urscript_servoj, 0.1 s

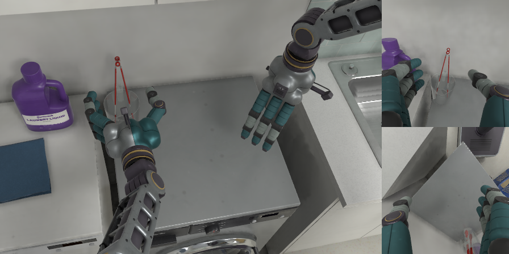R joints 14 21 -11 114 -23 39 -97, 541 -454 240, 0 0 -100, 0 100 0, 202, tips 0 -119 232, 37 116 235, 0 116 235, -37 116 235. L joints 15 72 33 93 -30 -31 59, 937 -206 251, 72 -65 -24, -64 -76 11, 139, tips 0 85 232, 37 -83 234, 0 -82 234, -37 -82 235. Torso joints 228. Camera 447 317 1212, 24 -49 -84, -83 -55 9
servoj([0.2482, 0.3579, -0.1860, 1.9962, -0.4028, 0.6874, -1.6903]) # right
rq_move(0) # right
set_thumb([0.000, -0.119, 0.232]) # right
set_index([0.037, 0.116, 0.235]) # right
set_middle([0.000, 0.116, 0.235]) # right
set_ring([-0.037, 0.116, 0.235]) # right
servoj([0.2576, 1.2556, 0.5800, 1.6174, -0.5166, -0.5340, 1.0270]) # left
rq_move(79) # left
set_thumb([0.000, 0.085, 0.232]) # left
set_index([0.037, -0.083, 0.234]) # left
set_middle([0.000, -0.082, 0.234]) # left
set_ring([-0.037, -0.082, 0.235]) # left
set_torso([0.228])

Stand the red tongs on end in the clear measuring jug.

servoj([0.2475, 0.3578, -0.1869, 1.9976, -0.4048, 0.6851, -1.6885]) # right
servoj([0.2943, 1.2107, 0.5859, 1.6941, -0.5276, -0.5502, 1.0292]) # left
set_middle([0.000, -0.083, 0.234]) # left
set_ring([-0.037, -0.083, 0.235]) # left
